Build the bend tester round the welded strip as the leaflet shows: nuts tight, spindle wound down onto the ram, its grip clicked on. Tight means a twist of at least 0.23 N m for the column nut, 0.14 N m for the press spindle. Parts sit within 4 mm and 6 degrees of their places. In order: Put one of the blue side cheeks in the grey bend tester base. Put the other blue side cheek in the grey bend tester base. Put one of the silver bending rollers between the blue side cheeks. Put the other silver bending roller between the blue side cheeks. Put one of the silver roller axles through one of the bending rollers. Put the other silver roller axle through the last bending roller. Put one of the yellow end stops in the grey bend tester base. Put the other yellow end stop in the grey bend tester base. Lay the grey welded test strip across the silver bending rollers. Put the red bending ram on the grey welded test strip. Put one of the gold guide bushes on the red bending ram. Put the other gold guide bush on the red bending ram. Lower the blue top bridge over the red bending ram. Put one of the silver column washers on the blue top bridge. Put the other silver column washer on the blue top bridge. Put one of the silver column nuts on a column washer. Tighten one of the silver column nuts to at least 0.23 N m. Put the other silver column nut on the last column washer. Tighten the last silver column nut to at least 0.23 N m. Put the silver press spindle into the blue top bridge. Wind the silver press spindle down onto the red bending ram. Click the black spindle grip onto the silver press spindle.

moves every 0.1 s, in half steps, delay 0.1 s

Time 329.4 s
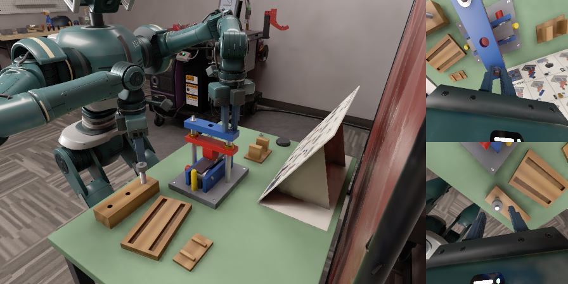C529 R446597406502600501539500408050e396549352 L513581416502600500594499534016e506521489

L500500498500532500500
hold
hold
L500500498498524500500
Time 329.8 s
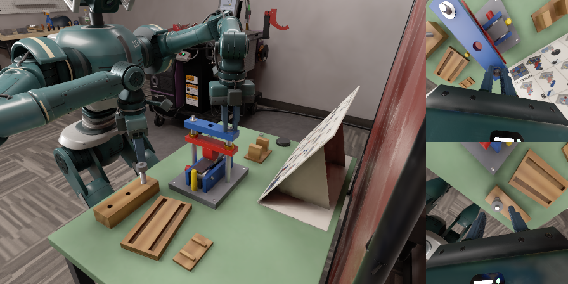C529 R446597406501600501539500408050e396549352 L513581415502600500598499520016e506522489

L500500498498546500500
L500500498500554500500
L500500498500550500500
L500500498500532500500
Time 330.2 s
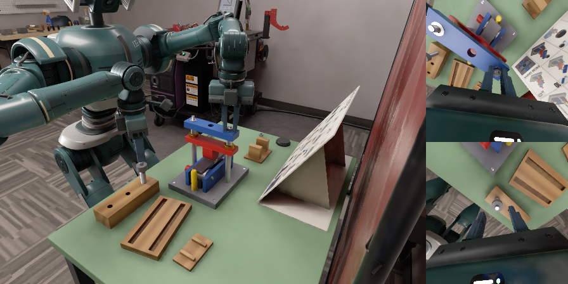C529 R446597406501600501539500408050e396549352 L513581414501600499599499483016e507523489

hold
hold
L500502498500522500500
L500502498500546500500
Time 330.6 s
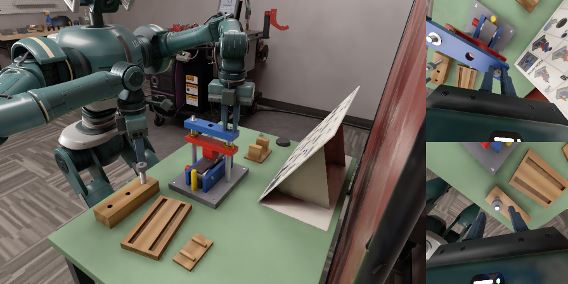C529 R446597406502600501539500408050e396549352 L513581413501600499596499471016e507524489

L500502498500554500500
L500502498500550500500
L500502498500532500500
hold
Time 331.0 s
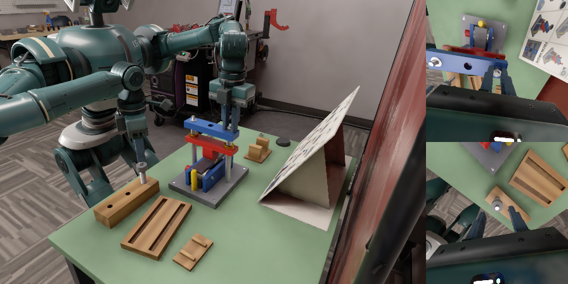C529 R446597406502600501539500408050e396549352 L513581412500600498581499441016e507525489

hold
L498502498500522500500
L498502498500546500500
L500502498500554500500
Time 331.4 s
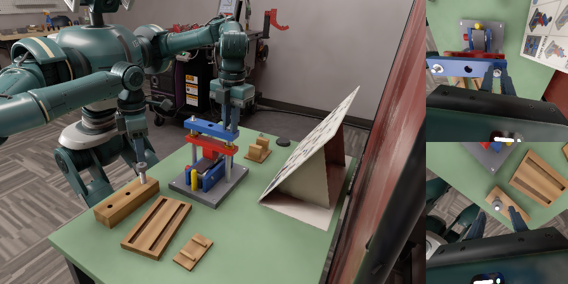C529 R446597406501600501539500408050e396549352 L513581412500600498573499431016e507525489

L500502498500552500500
L500502498500532500500
hold
hold
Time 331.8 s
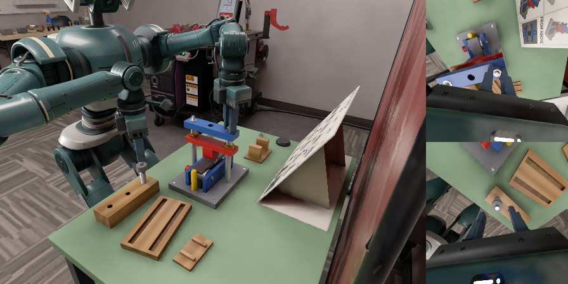C529 R446597406502600501539500408050e396549352 L512581411500600499549499413016e508527489

L498502498498524500500
L498502498498546500500
L498502498500552500500
L498502498500552500500
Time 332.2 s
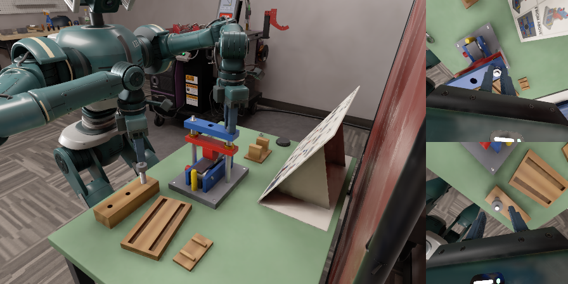C529 R446597406501600501539500408050e396549352 L511581411499600498524499403016e508527489

L498502498500532500500
L498502498500512500500
hold
hold
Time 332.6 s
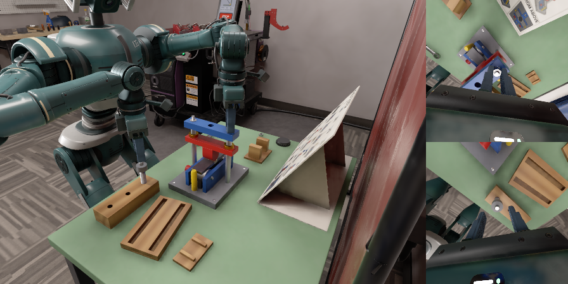C529 R446597406501600501539500408050e396549352 L510581411499600499510499400016e508528489

L498502498500510500500
L498502498500518500500
L498502498500522500500e498496500
L498502498500522500500
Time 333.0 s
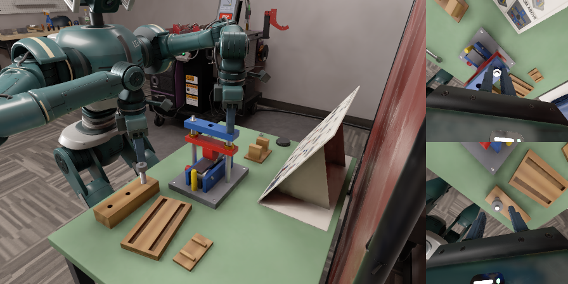C529 R446597406501600501539500408050e396549352 L510581411499600499501499400016e508528489

L498502498500514500500
hold
hold
L498502498500510500500
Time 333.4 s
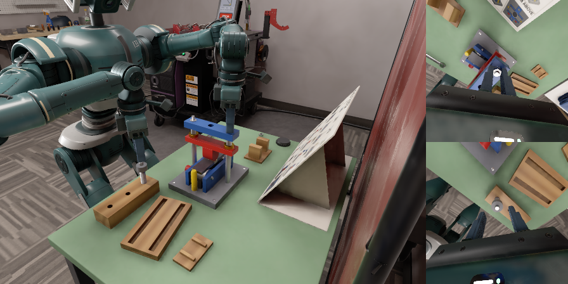C529 R446597406501600501539500408050e396549352 L510581410499600499493499400016e508528489

L498502500500520500500
L498502500500524500500
L498502500500522500500
L498502498500514500500
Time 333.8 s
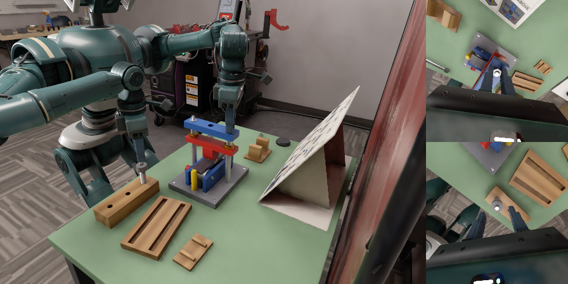C529 R446597406501600501539500408050e396549352 L509581410499600499479499402016e508528489

hold
hold
L498502500500512500500
L500502500500522500500
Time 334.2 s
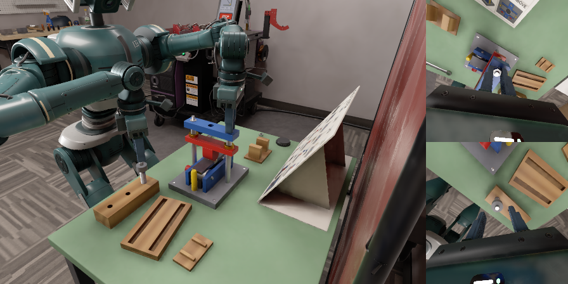C529 R446597406501600501539500408050e396549352 L509581411499600499473499404016e508528489

L498502500500524500500
L498502500500522500500
L498502500500514500500
hold
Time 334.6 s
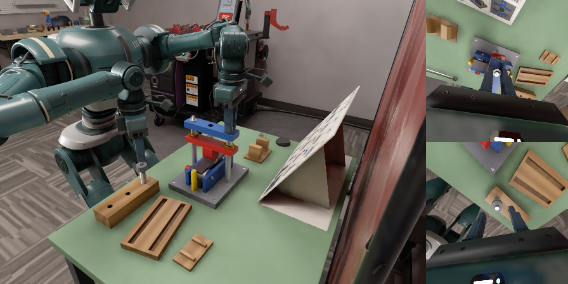C529 R446597406501600501539500408050e396549352 L509581411499600499460499408016e508529489

hold
L498502500500512500500
L498502500500522500500
L498502500500524500500
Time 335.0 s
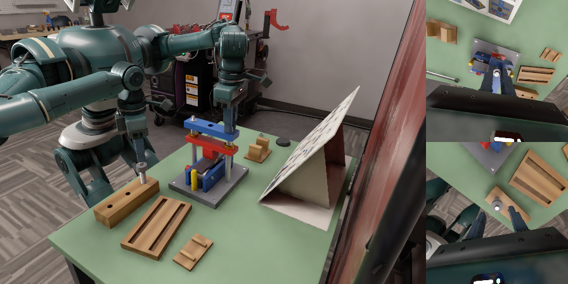C529 R446597406501600501539500408050e396549352 L508581411499600499453499412017e508529489

L500502500500524500500
L500502500500516500500
hold
hold
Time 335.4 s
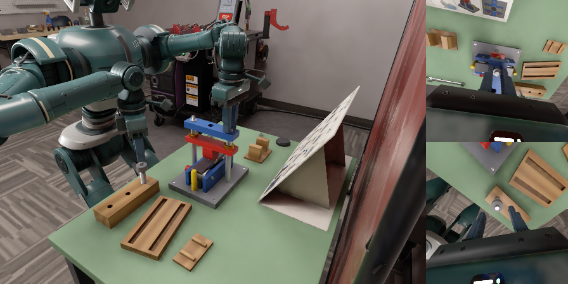C529 R446597406502600501539500408050e396549352 L508581411499600500444499417017e508529489

L500502498500502500515
L500502498500502502511
hold
hold
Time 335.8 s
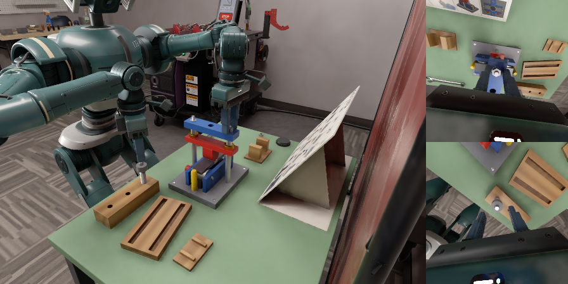C529 R446597406501600501539500408050e396549352 L508582411498600500444499417028e508530489

L500492502
L500480500
L502468502
L502460506500496498500
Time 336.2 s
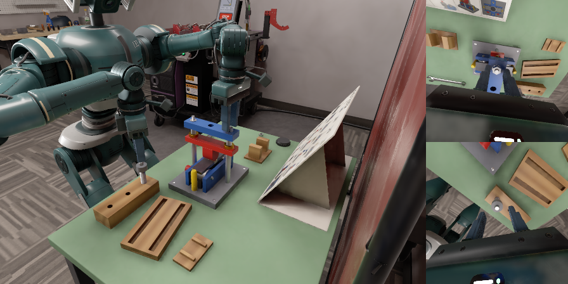C529 R446597406501600501539500408050e396549352 L508578411498600500443498418028e508528489

L509464518500488500500
L515480531500476500500
L522494543500468500500
L522500547500468500500
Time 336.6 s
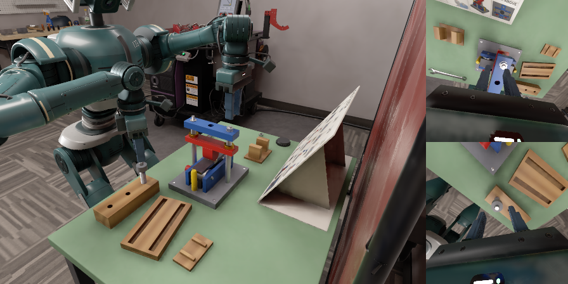C529 R446597406501600501539500408050e396549352 L512572417498600499458498409028e510525495

L522502547500466500500
L522502547500466500500
L522502547500466500500e510492548
L522502547500466500500
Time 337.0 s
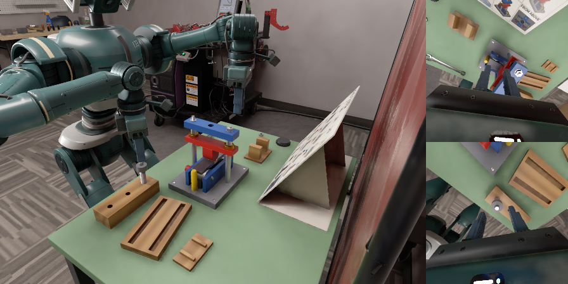C529 R446597406501600501539500408050e396549352 L517573428499600498483498401028e513524506

L522502547500466502500
L524506547502466502500
L524508545502466500500
L522510547500464500500
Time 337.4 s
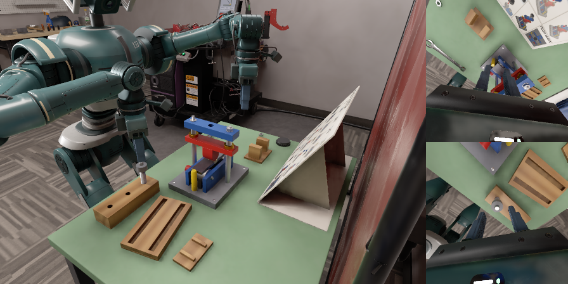C529 R446597406502600501539500408050e396549352 L524574438499600498510499400028e515524516

L522514547500466500500
L522518547500466500500
L520520547500466500500
L520522547500466500500
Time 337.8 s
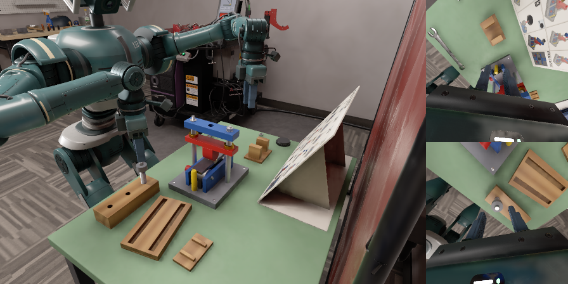C529 R446597406502600501539500408050e396549352 L529578449499600498536498407028e516526527

L522526547500466500500
L522530547502466500500e498508542
L520532549502466500500
L520530549500466500500
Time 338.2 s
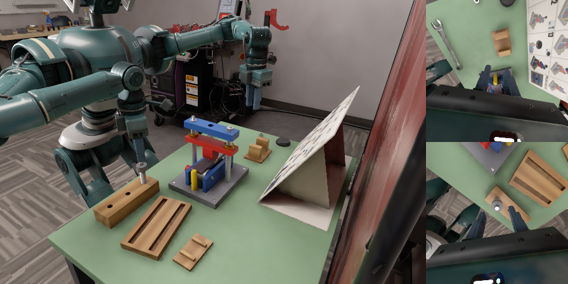C529 R446597406502600501539500408050e396549352 L535584460500600498559499420028e516529536

L522530549500466500500
L522530547500466500500
L520530547500466500500
L520530547500466500500
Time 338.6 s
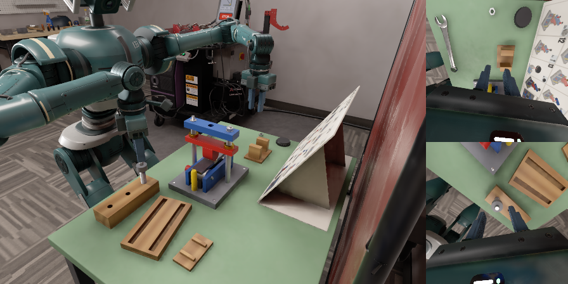C529 R446597406501600501539500408050e396549352 L540591472500600498579498438028e515533546

L522530547500466500500
L522530549500466500500
L520532547500466500500e489508533
L520536545500466500500
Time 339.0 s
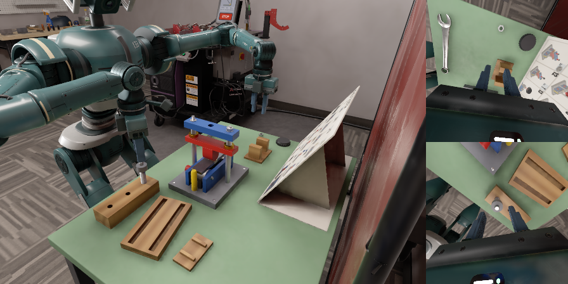C529 R446597406502600501539500408050e396549352 L545598483501600498592499461028e513536554

L520542541500466500500
L518550539500466500500
L518556537502466500500
L518560533500466500500
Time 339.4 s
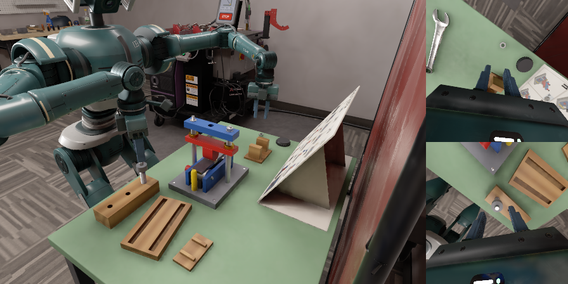C529 R446597406501600501539500408050e396549352 L549609493501600499599499487028e511540559

L515558529500468500500
L513550525500472500500
L509538518500480498500
L507528512500486498500
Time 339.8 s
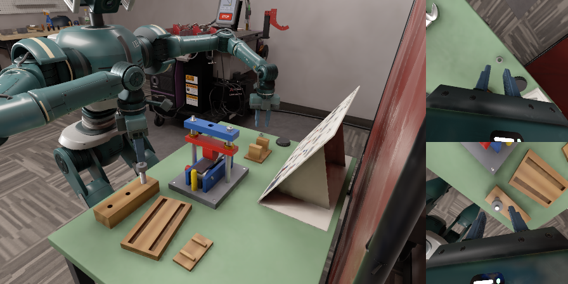C529 R446597406501600501539500408050e396549352 L552620499502600499600499508028e511544560

L504518508500490500500
L502510506
L500504502500498500500
hold
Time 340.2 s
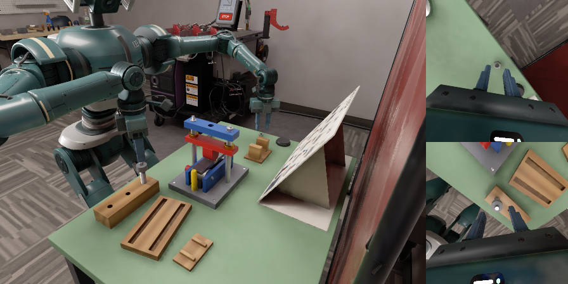C529 R446597406501600501539500408050e396549352 L553623501502600499599499513028e510545561

L500500500
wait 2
L500504500
L500508500
L500512500
L502514502
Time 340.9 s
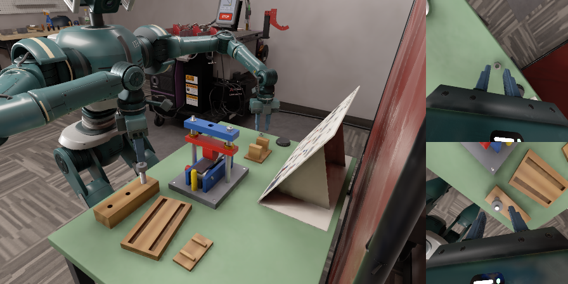C529 R446597406501600501539500408050e396549352 L553624501502600499599499513028e511545560

L500518502
L500520500
L500518500
L500514500
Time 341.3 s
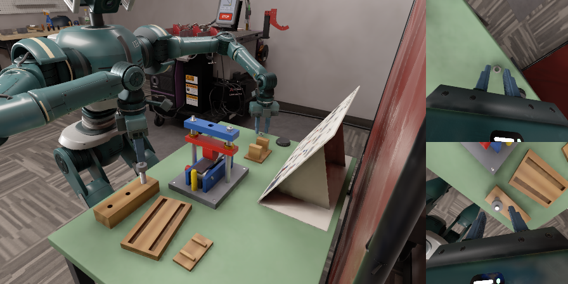C529 R446597406501600501539500408050e396549352 L553628501502600499599499513028e511547560

L500510500
L500508500
hold
L500502500
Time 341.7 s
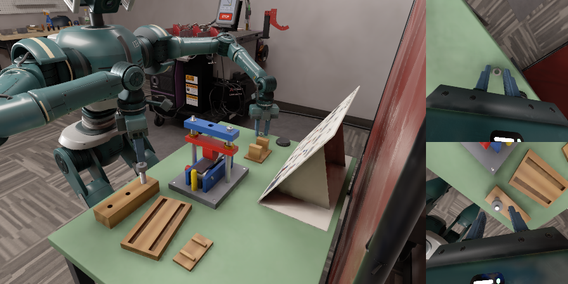C529 R446597406501600501539500408050e396549352 L553630501502600499599499513028e511547559

hold
L500502500500500500472
hold
hold
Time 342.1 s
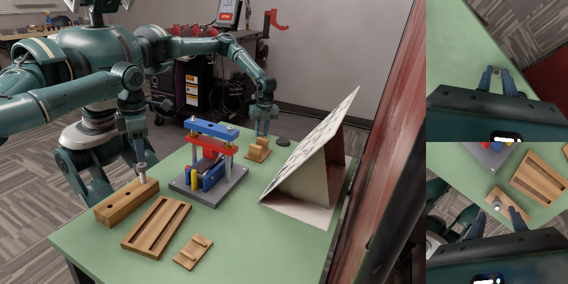C529 R446597406502600501539500408050e396549352 L553630501502600499599499513017e511547559

hold
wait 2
L500488500500498500500
L500472500500494500500e496486504
L498456496500492500500
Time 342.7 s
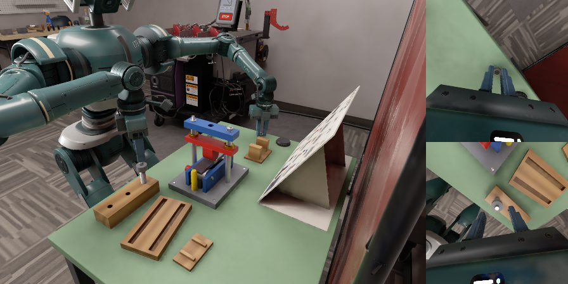C529 R446597406501600501539500408050e396549352 L553629501502600499599499514016e511546560

L494446494500490500500
L487442487500482500500
L479440479500474500500
L471442471500470500500
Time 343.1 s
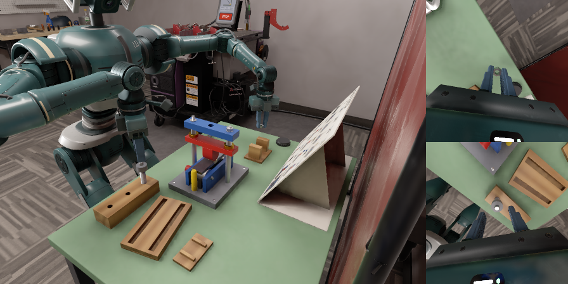C529 R446597406501600501539500408050e396549352 L551617499502600499597498525016e510542561

L465446470500466500500
L465448468500466502500e504476490
L467450467500466502500
L467450467500466500500
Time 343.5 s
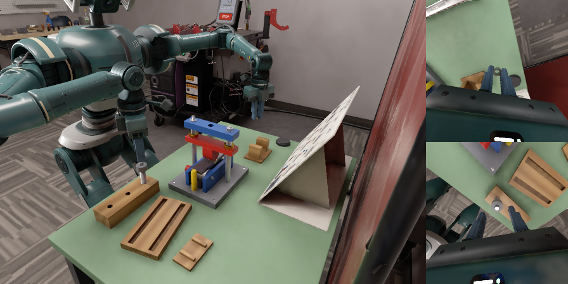C529 R446596406501600501539500408050e396548352 L543604493502600499587499549016e511537559

L467452467500466500500
L464452466500466502500
L464454466500466502500
L464458466500466500500
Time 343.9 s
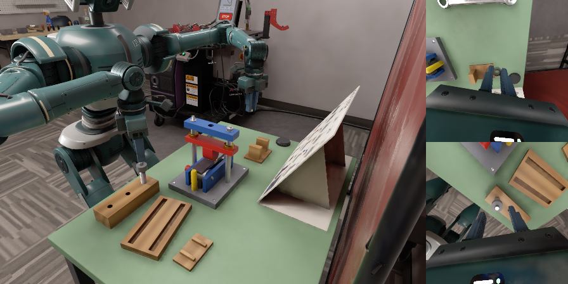C529 R446597406501600501539500408050e396548352 L534594487502600500571499570016e512533556

L464464466500466500500e505472474
L462468464500466500500
L462472462500466500500
L462478462500466500500
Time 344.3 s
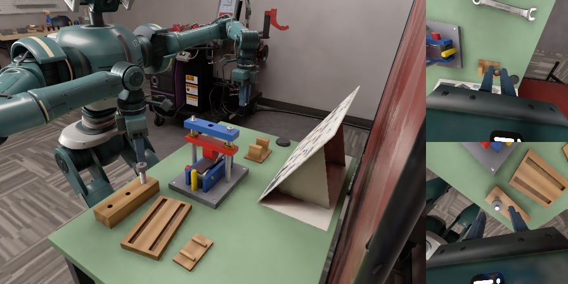C529 R446597406501600501539500408050e396548352 L526586479502600501550498586016e513528549

L462480460500464502500
L462482458500466502500
L462484458500466500500
L462486460500466500500
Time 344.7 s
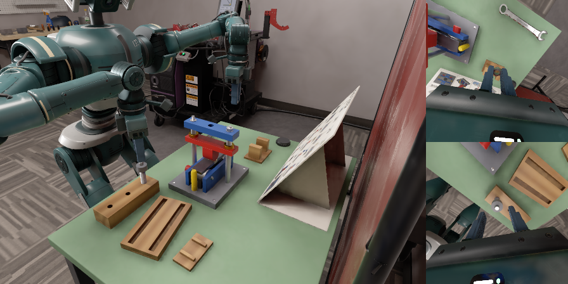C529 R446597406501600501539500408050e396548352 L516581470502600501526498597016e514524540

L462486460500466500500e496474460
L462484460498466500500
L462484458500466500500
L462484458500466500500
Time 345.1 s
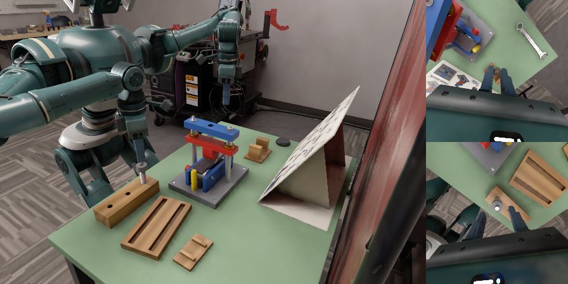C529 R446597406501600501539500408050e396549352 L507578461501600501499499600016e513518531

L460486458500466500500
L460484458500466500500
L460484458498464500500
L460488456498466500500
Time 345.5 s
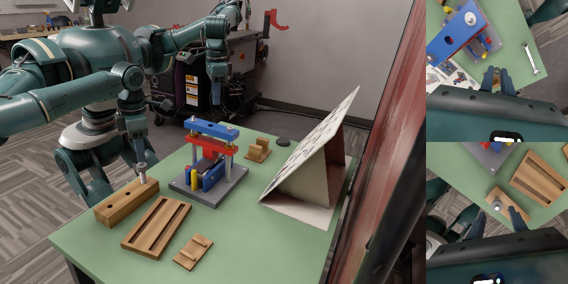C529 R446597406501600501539500408050e396549352 L497574451501600502473498596016e511513520

L460492454500466502500
L458498450500466502500
L458504450500466500500
L464508456500472500500
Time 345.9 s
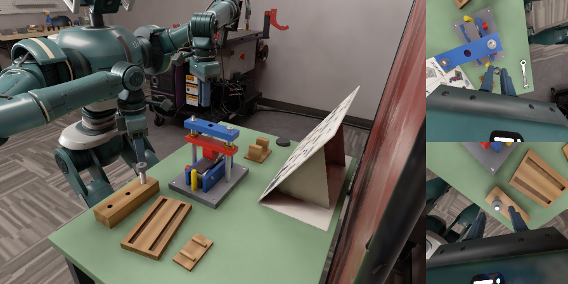C529 R446597406501600501539500408050e396549352 L487573440500600502448498586016e508510508

L470508463498478500500
L483512479498488500500
L494516492500496500500
L500514498500498500500
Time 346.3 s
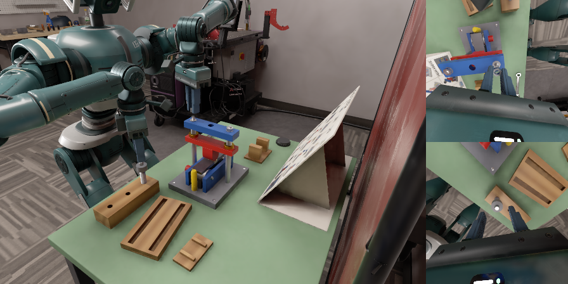C529 R446597406501600501539500408050e396549352 L481575434500600502437499578016e506509502

L502508500
L500506500
hold
hold
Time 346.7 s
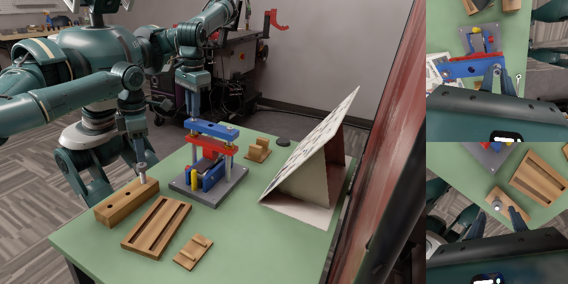C529 R446597406501600501539500408050e396549352 L481578433500600502436499577016e506510502

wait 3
L500502500
L500504500
L500506500
L500506500
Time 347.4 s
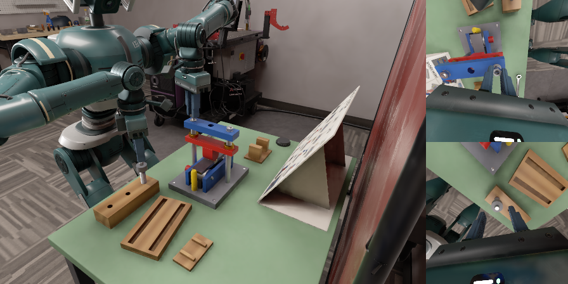C529 R446597406501600501539500408050e396549352 L481578433500600502436499577016e506511501

L500504500
L500504500
L500504500
L500504500
